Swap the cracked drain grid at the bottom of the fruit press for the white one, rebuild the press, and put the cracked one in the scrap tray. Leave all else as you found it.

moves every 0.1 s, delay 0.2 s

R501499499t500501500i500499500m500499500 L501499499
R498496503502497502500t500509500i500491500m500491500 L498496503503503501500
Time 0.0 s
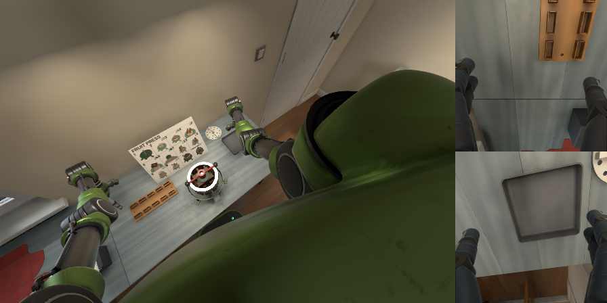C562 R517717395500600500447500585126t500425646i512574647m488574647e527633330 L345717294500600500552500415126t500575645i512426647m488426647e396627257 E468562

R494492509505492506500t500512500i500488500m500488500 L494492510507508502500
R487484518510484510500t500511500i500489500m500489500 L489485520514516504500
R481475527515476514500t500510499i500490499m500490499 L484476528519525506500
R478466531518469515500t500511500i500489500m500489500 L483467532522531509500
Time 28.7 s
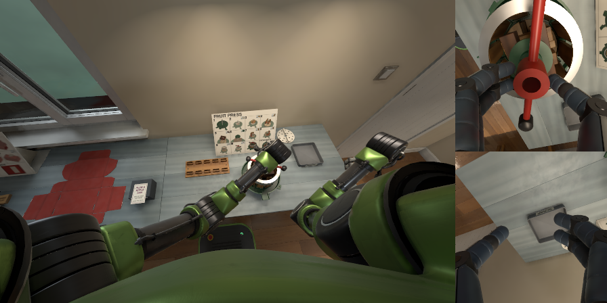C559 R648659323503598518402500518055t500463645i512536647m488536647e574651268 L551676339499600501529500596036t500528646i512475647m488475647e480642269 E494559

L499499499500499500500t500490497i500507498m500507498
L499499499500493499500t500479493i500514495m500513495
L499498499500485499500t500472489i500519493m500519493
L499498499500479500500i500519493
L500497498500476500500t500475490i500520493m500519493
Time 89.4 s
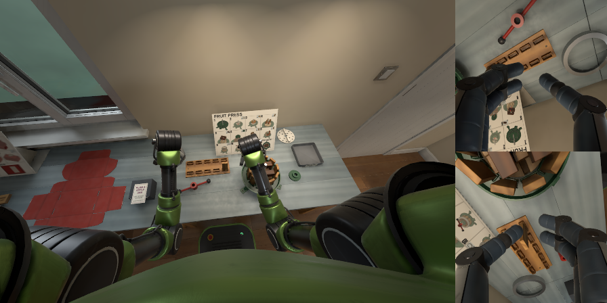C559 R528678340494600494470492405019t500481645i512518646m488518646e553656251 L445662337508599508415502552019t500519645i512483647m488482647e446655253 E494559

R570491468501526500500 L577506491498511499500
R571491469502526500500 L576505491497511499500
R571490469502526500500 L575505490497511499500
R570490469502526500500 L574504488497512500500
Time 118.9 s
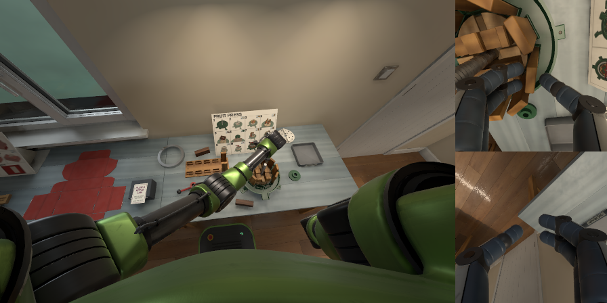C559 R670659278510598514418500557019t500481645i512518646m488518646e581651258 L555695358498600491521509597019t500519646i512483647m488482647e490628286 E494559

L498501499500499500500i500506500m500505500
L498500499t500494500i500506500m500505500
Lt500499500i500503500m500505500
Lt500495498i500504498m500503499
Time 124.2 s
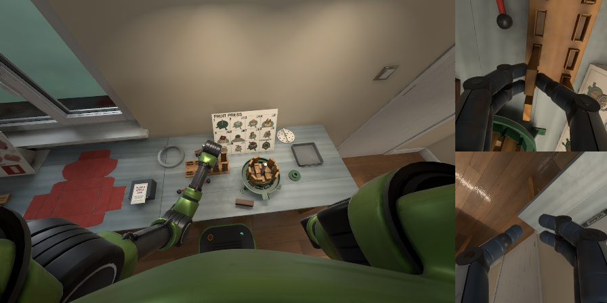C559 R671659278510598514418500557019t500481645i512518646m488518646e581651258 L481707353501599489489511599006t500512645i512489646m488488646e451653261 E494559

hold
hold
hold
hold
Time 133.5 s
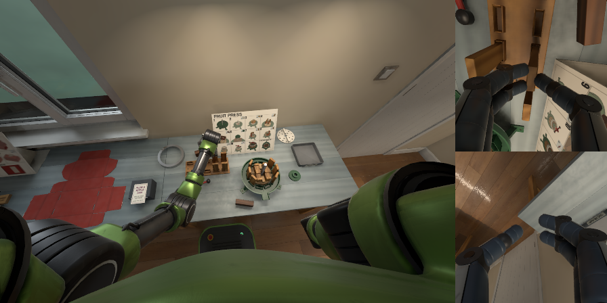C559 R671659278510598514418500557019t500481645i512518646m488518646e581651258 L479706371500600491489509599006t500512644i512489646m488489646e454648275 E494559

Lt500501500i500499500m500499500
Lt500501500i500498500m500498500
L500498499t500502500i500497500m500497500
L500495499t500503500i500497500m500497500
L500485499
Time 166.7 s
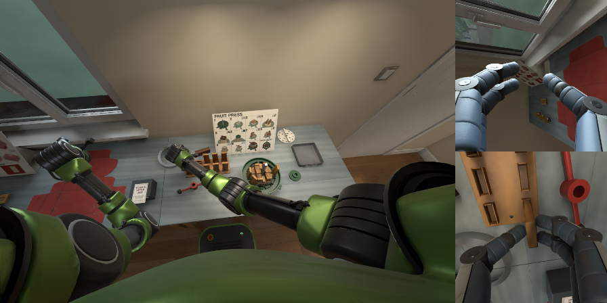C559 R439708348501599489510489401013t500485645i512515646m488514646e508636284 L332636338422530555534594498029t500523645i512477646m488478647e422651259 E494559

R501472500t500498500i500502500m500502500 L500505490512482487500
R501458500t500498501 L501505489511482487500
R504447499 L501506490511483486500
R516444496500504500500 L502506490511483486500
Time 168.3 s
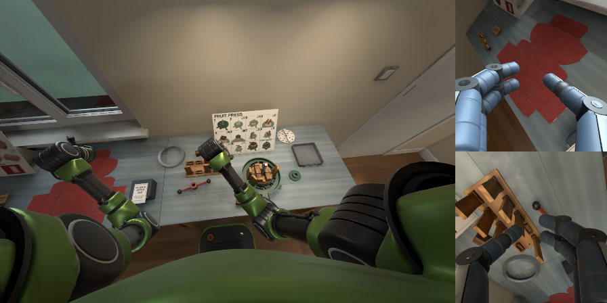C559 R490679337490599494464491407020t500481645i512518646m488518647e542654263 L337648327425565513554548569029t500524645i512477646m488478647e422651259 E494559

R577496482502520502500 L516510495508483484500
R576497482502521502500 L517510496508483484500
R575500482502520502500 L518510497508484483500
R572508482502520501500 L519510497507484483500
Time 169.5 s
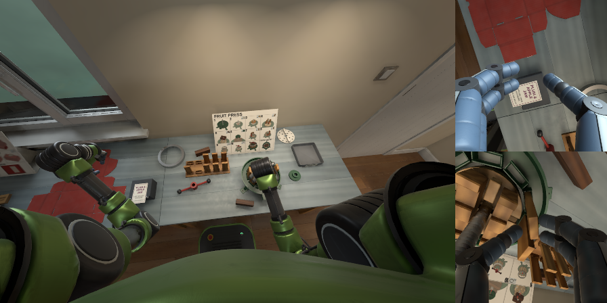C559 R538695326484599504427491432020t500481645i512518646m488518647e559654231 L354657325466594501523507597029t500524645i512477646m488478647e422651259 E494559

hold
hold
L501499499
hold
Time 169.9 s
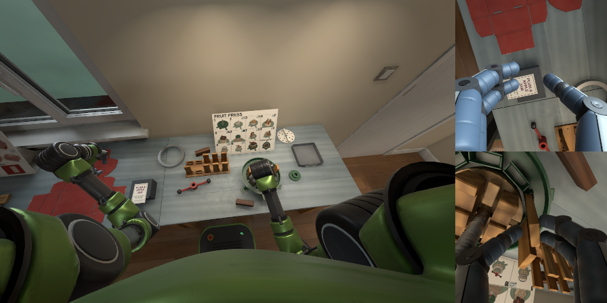C559 R538696326484599504427492432020t500481645i512518646m488518647e559654231 L355657325469595501520506598029t500524645i512477646m488478647e422651259 E494559

hold
R500500499 L500499499
hold
L500500499
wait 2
R499499498500501500500t500505500i500495500m500495500
R499499497
R499499497t500505500m500495500
Rt500505500i500495500m500495500
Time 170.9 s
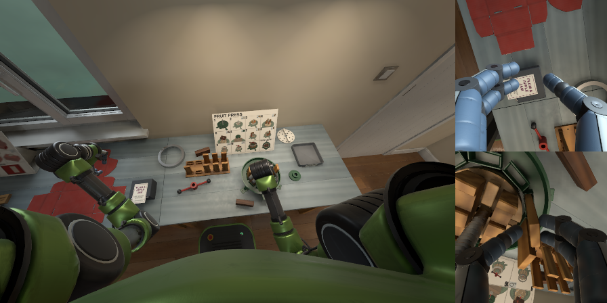C559 R538696326485599504427492432016t500483645i512516647m488516647e560654231 L355658325469595501520506598029t500524645i512477646m488478647e422651259 E494559

Rt500505500i500495500m500495500
Rt500501500i500499500m500499500 L502499499500499499500
R500498499t500508496i500494497m500494497 L507500500502495495500
R500494499t500516492i500489494m500488494 L514501501503491490500
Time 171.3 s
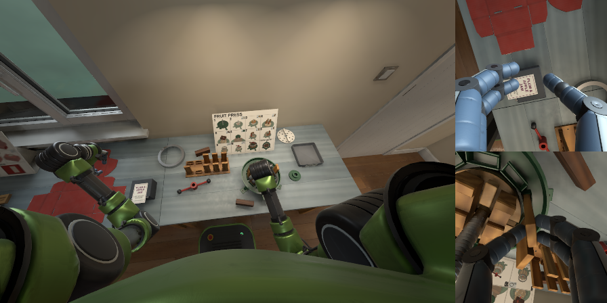C559 R537696326485599505426492433009t500486646i512512647m488512647e560654230 L355658325469595500520506598029t500524645i512477646m488478647e422651259 E494559

R501484498t500521488i500484492m500483492 L517502501504490488500
R501472498t500520490 L516501501503490489500
R498460497 L511501500502493492500
R493451498500498501500i500484493
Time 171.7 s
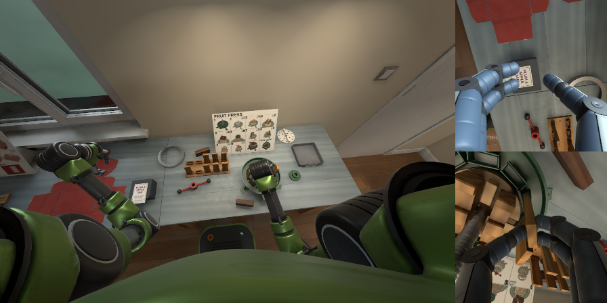C559 R537692325485599505426492433006t500489644i512512646m488512646e560654231 L359658326479598501511501599029t500524645i512477646m488478647e422651259 E494559

R479448500500495501500t500518491
R463451503500491500500
R446462504500487500500
R435473505500484500500
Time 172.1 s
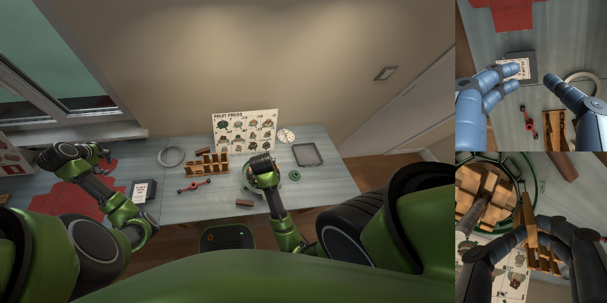C559 R532677326484599504429492430006t500489644i512512646m488512646e558655237 L360659326483598501508500600029t500524645i512477646m488478647e422651259 E494559

R429485505499483500500
R426493505499482500500
R426498507499482501500
R427500510500482501500
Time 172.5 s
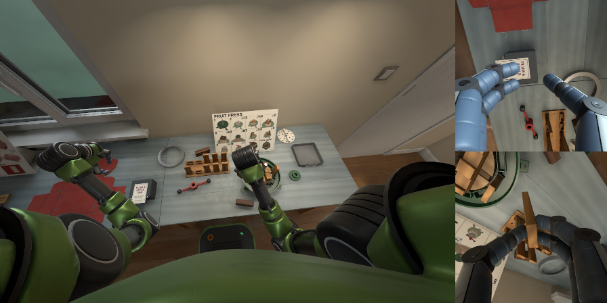C559 R511671328484599501442492419006t500489644i512512646m488512646e553656250 L360659326483599501508500600029t500524645i512477646m488478647e422651259 E494559

R429500513500481501500
R430501517500481501500
R432501522500481501500
R434502528500481501500
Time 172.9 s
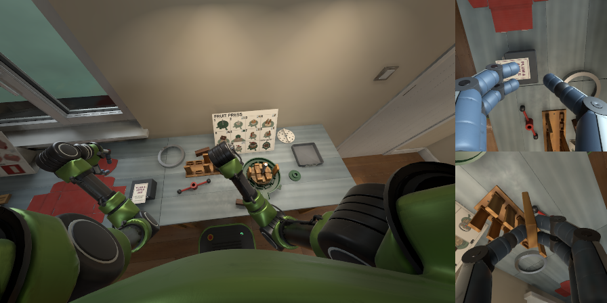C559 R489671331485599498459492409006t500489644i512512646m488512646e543654261 L360659326483599501508500600029t500524645i512477646m488478647e422651259 E494559

R437502534501481501500
R439502539501482501500
R441503543501482501500
R443505545500482501500
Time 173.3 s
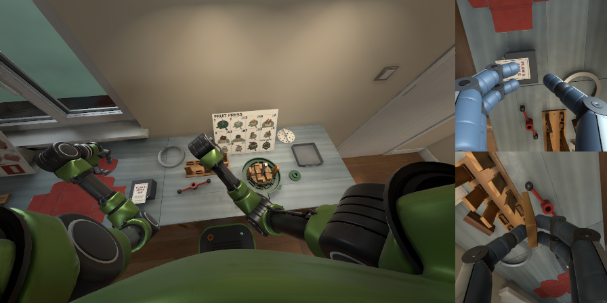C559 R468672341486599494479491403006t500489644i512512646m488512646e530650272 L361659326483599501508500600029t500524645i512477646m488478647e422651259 E494559

R445511545500482501500
R448519545501483501500
R453531541501485501500
R460543535501487501500
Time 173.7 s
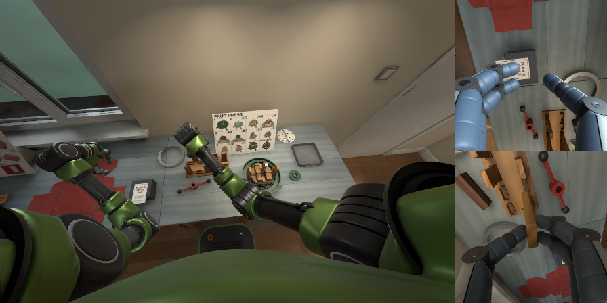C559 R451675355487599491498491400006t500489644i512512646m488512646e518641284 L361659326483599501508500600029t500524645i512477646m488478647e422651258 E494559

R470554526501491502500
R480561517501494502500
R489556509
R496546504501498501500
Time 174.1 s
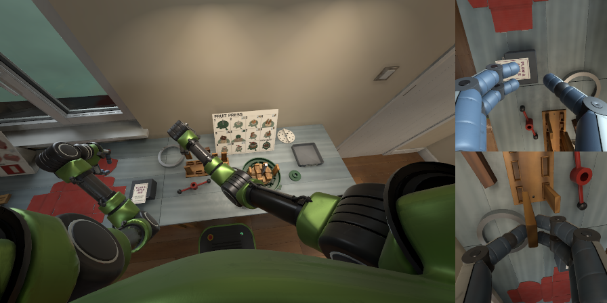C559 R439690364488599490510491401006t500489644i512512646m488512646e510633292 L361659325483599501508500600029t500524645i512477646m488478647e423651258 E494559

R500529501
hold
hold
R502502499
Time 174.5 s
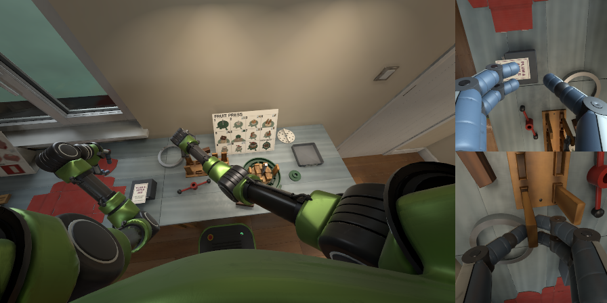C559 R437701366488599490512491401006t500489644i512512646m488512646e508630294 L361659325483599501508500600029t500524645i512477646m488478647e423651258 E494559

hold
hold
Rt500518492m500483492
R501501500499501501500
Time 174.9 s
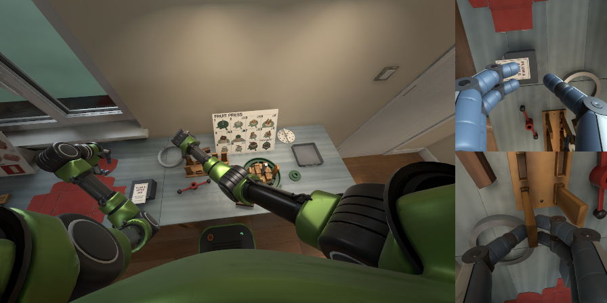C559 R438702366488599490512492401006t500489644i512512646m488512646e508631294 L361659325483599501508500600029t500524645i512477646m488478647e422651258 E494559

R501503500498501501500
R501505501
R501506500498500500500
R502507500
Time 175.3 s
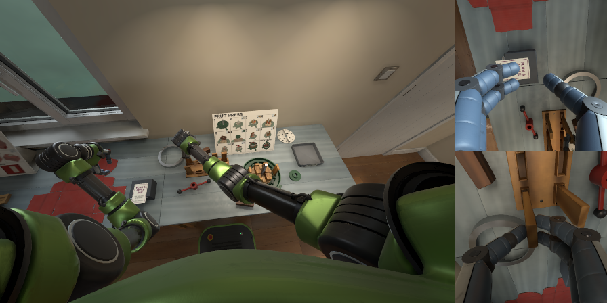C559 R437703366487598489511490401006t500488645i512512646m488511646e508630295 L361659325483599501508500600029t500524645i512477646m488478647e422651258 E494559

R501506500
R501506500
R501506499
R502507499
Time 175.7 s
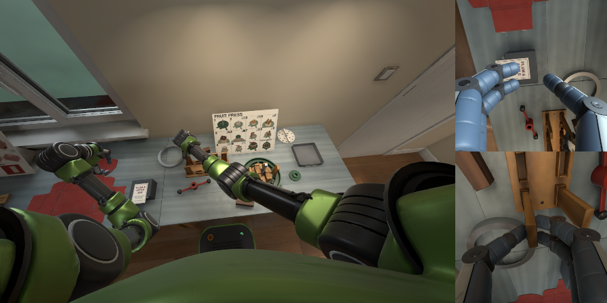C559 R437705366487598487511489401006t500488645i512512646m488511646e507628296 L361659325483599501508500600029t500524645i512477646m488478647e422651258 E494559

R502507499
R502507499
R502506499
hold
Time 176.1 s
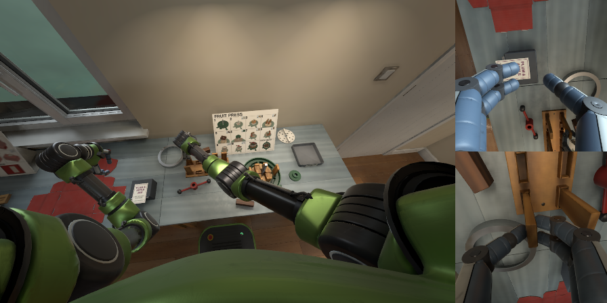C559 R438708366487598487511489401006t500488645i512512646m488511646e506627297 L361659325483599501508500600029t500524645i512477646m488478647e422651258 E494559

hold
hold
hold
Rt500509497i500492497m500491497
R502499499t500499500i500499500m500499500
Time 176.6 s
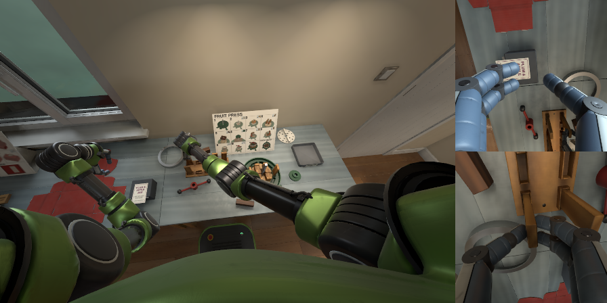C559 R438709366487598488511489401006t500488645i512512646m488511646e506627297 L361659326483599501508500600029t500524645i512477646m488478647e422651259 E494559

Rt500499500i500501500m500501500
Rt500498500i500503500m500503500
R502498498t500497500i500504500m500504500
R501495498
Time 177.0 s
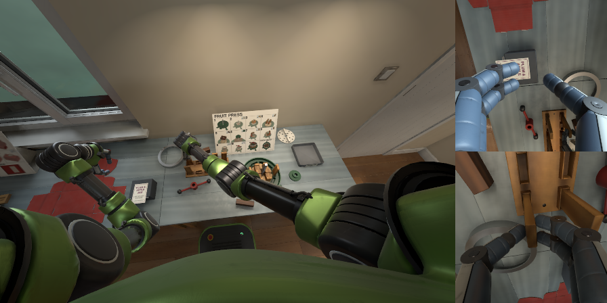C559 R438709366487598488511489401011t500486645i512513646m488513647e506627297 L361659326483599501508500600029t500524645i512477646m488478647e422651258 E494559

R500485499t500497500m500503500
R501473499t500498500i500502500
R505459498500501500500t500498500
R512450496500504500500m500501500
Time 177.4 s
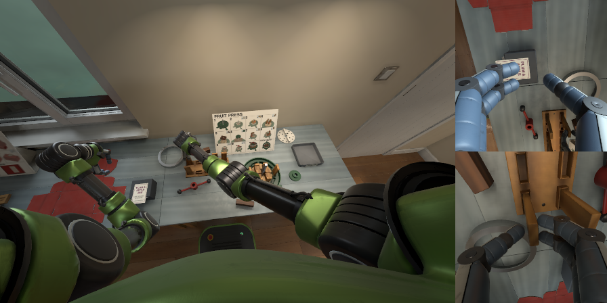C559 R438705366487598488511489401017t500483645i512516646m488517647e507628296 L361659325483599501508500600029t500524645i512477646m488478647e422651258 E494559

R526446493500508501500
R541448489500513501500
R556456487500518501500
R566465487500521501500
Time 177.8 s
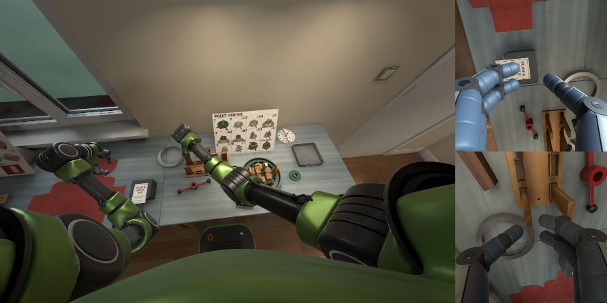C559 R443690365485598489505490401019t500482645i512517646m488518647e513635291 L361659325483599501508500600029t500524645i512477646m488478647e423651258 E494559

R571475487500523501500
R573483486500524501500
R574488486500524501500
R575490485500525501500
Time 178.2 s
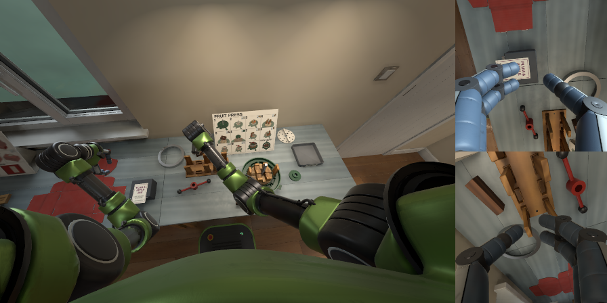C559 R463681361482598494482490402019t500482645i512517646m488518647e525644283 L361659326483599501508500600029t500524645i512477646m488478647e422651258 E494559

R575491485501525501500
R576492485501525501500
R576493484501525501500
R576493484501525501500
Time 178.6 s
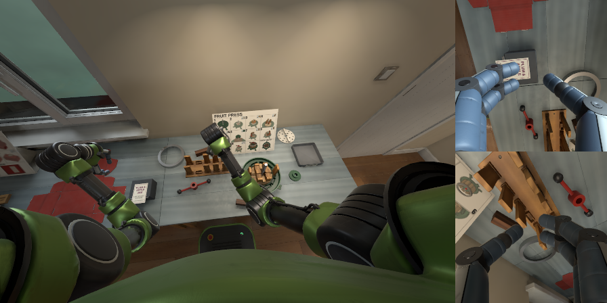C559 R486678357479598500457491410019t500482645i512517646m488518647e536651274 L361659326483599501508500600029t500524645i512477646m488478647e422651258 E494559

R575493484501525501500
R575494485501525501500
R575494485501525501500
R575495485501525500500
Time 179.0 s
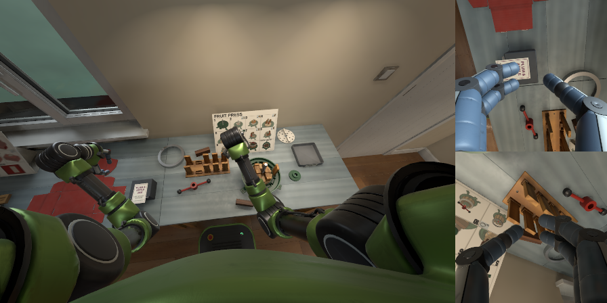C559 R508675353478597507435491424019t500482645i512517646m488518647e546654265 L360659326483599501508500600029t500524645i512477646m488478647e422651259 E494559

R574494485501525500500
R574494484501525500500
R575494485502525500500
R575496485502525500500
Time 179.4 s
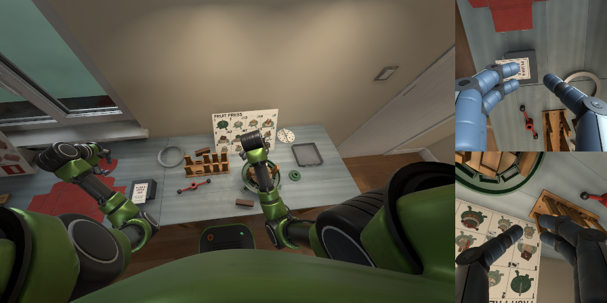C559 R531674348479597514418490444019t500482645i512517646m488518647e551656256 L360659326483599501508500600029t500524645i512477646m488478647e422651259 E494559

R574500485502525500500
R572507484502525499500
R568519485502523499500
R562532486501521499500
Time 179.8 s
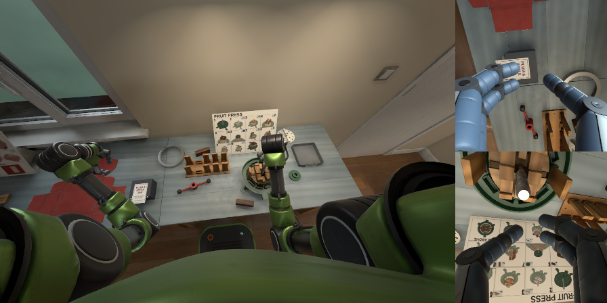C559 R554673344483596521406491467019t500482645i512517646m488518647e553656249 L360659326483599501508500600029t500524645i512477646m488478647e422651259 E494559

R547545489501516499500
R531552492
R516550496
R507542499
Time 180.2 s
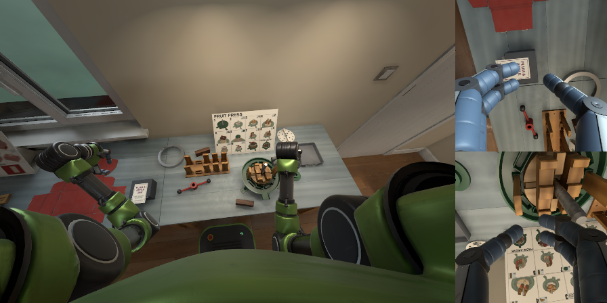C559 R570685341488596524401491485019t500482645i512517646m488518647e553656242 L360659326483599501508500600029t500524645i512477646m488478647e422651259 E494559

R503527499
R501515499500501500500
R501505499
hold
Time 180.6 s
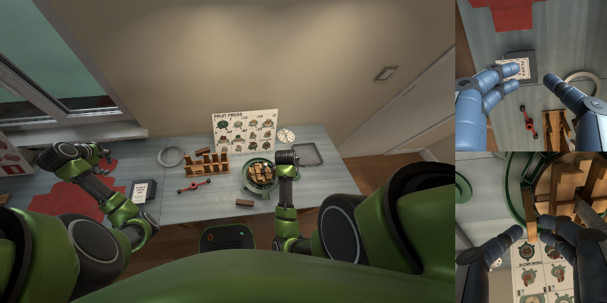C559 R572695340489596525401492487019t500482645i512517646m488518647e553655240 L360659326483599501508500600029t500524645i512477646m488478647e422651259 E494559

hold
R500501499t500504500i500496500m500496500
R500502499m500495500
Rt500504500i500495500m500495500
Rt500504500i500495500m500495500
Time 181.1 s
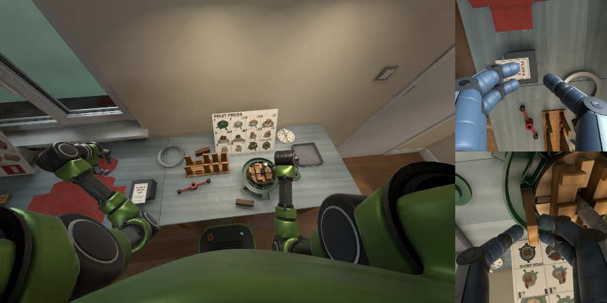C559 R572696340489596525401492488014t500484645i512515646m488515647e553655240 L360659326483599501508500600029t500524645i512477646m488478647e422651259 E494559

Rt500504500i500495500m500495500
Rt500499500i500498500m500499500
R500499500t500507497i500495498m500494497
R500496500t500515493i500489495m500488495
R501486500t500521489i500485492m500484492
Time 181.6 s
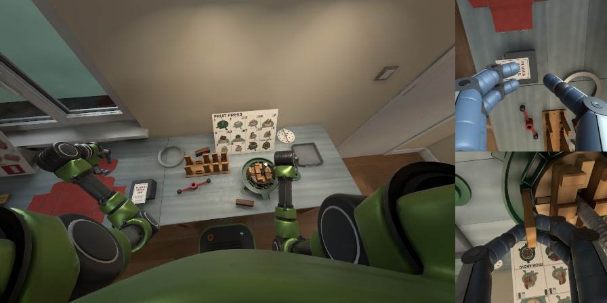C559 R572696340489596525401492487010t500485646i512512647m488512647e553655240 L360659326483599501508500600029t500524645i512477646m488478647e422651259 E494559

R501473500t500520490i500485493m500485493
R501460499m500484493
R499451500501499500500
R491447506500496500500
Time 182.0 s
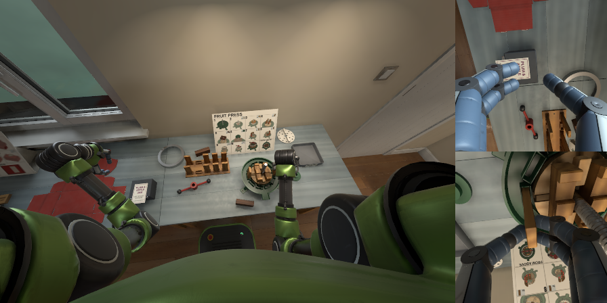C559 R571692341489596525401492487006t500488644i512511646m488511646e553655241 L360659326483599501508500600029t500524645i512477646m488478647e422651259 E494559

R480448514500491500500
R466459524500486500500
R455472532500481500500
R447486537500478500500
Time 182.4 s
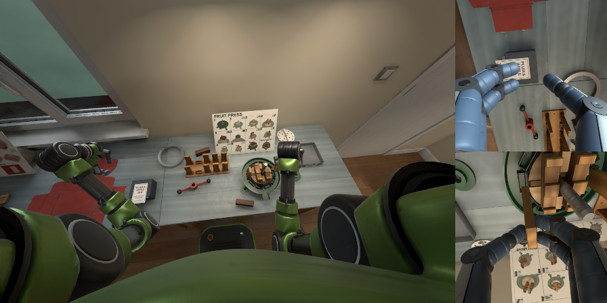C559 R568676343488596525402492483006t500488644i512511646m488511646e553656249 L360659326483599501508500600029t500524645i512477646m488478647e422651259 E494559

R443494539500477500500
R441498539500476501500
R440499538500476501500
R439500536500475501500
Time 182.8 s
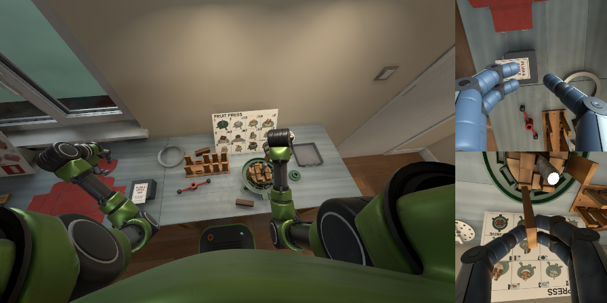C559 R552671354483596521408492461006t500488644i512511646m488511646e552655261 L360659326483598501508500600029t500524645i512477646m488478647e422651259 E494559

R438500533500475501500
R437500527501475501500
R436500521501475501500
R436501513501475501500
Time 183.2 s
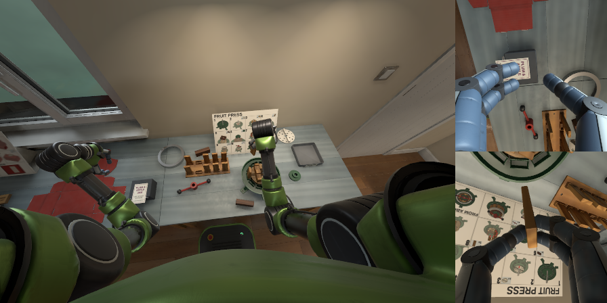C559 R533671366478596515422492438006t500488644i512511646m488511646e548653272 L360659326483599501508500600029t500524645i512477646m488478647e422651259 E494559

R436501507501475501500
R436501500500475501500
R436501494500475500500
R435502488500474500500
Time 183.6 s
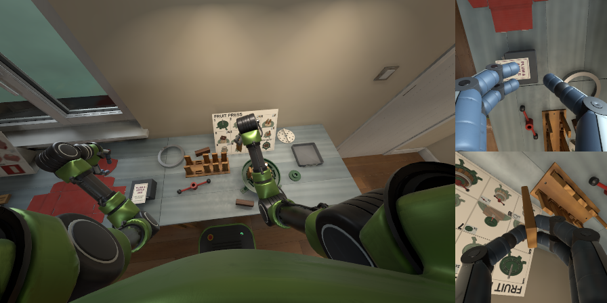C559 R513672370475596509441492420006t500488644i512511646m488511646e543651277 L360659325483599501508500600029t500524645i512477646m488478647e422651258 E494559

R434502482501475501500
R434501477500475501500
R435500472500476501500
R435500469500476501500
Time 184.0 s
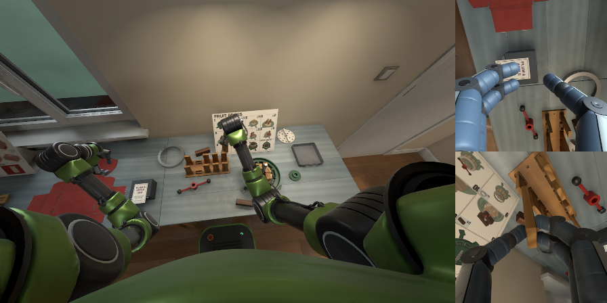C559 R492673367474596502465492407006t500488644i512511646m488511646e537650279 L361659325483599501508500600029t500524645i512477646m488478647e422651258 E494559

R435502468500476501500
R437508468500476501500
R440516470500477501500
R451531475500481501500
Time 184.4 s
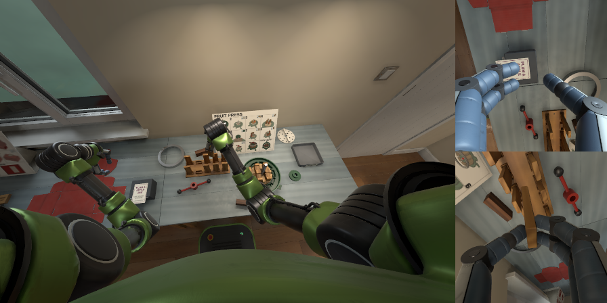C559 R471673358474596495490492401006t500488644i512511646m488511646e531648278 L361659326483599501508500600029t500524645i512477646m488478647e422651259 E494559

R463545481500486501500
R479556488
R491561493
R499556496
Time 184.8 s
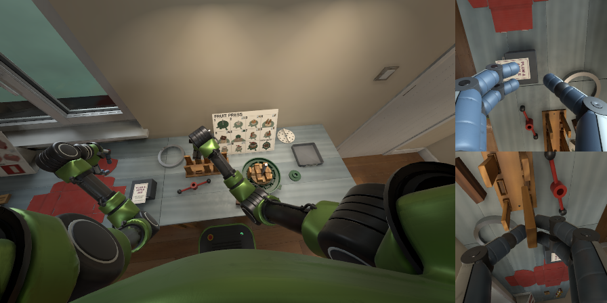C559 R456683351476596489510492401006t500488644i512511646m488511646e528648277 L361659326483599501508500600029t500524645i512477646m488478647e422651259 E494559

R502546498
R502529499
hold
R501506499
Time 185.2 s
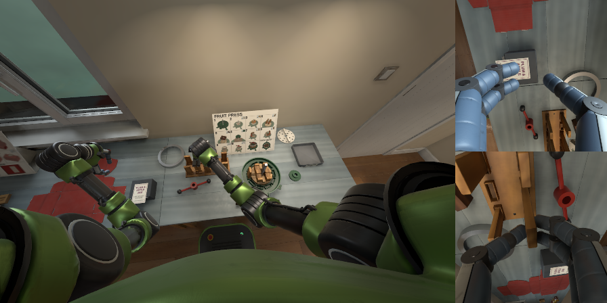C559 R454700350475596488512491401006t500488644i512511646m488511646e529649275 L361659326483599501508500600029t500524645i512477646m488478647e422651258 E494559

hold
hold
hold
hold
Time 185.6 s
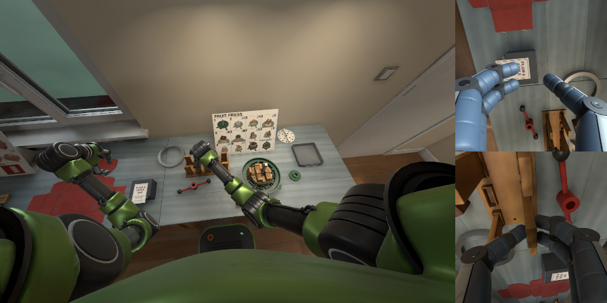C559 R454703350475596489512492401006t500488644i512511646m488511646e530649275 L361659326483599501508500600029t500524645i512477646m488478647e422651259 E494559

R500500499500499500500
R500501498499499500500
R499503498
R500505499t500518492i500484493
R501507499
R502507500
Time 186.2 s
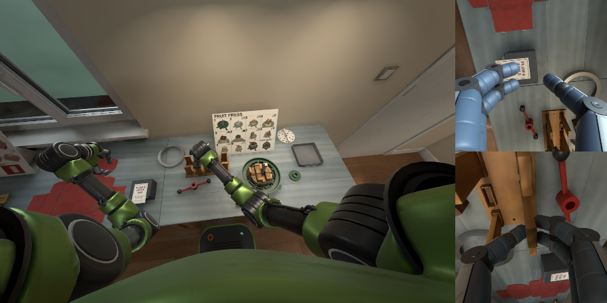C559 R454703349475596488513491401006t500488644i512511646m488511646e529649276 L361659326483599501508500600029t500524645i512477646m488478647e422651259 E494559

R502507500
R502507500
R501507500
R501507499
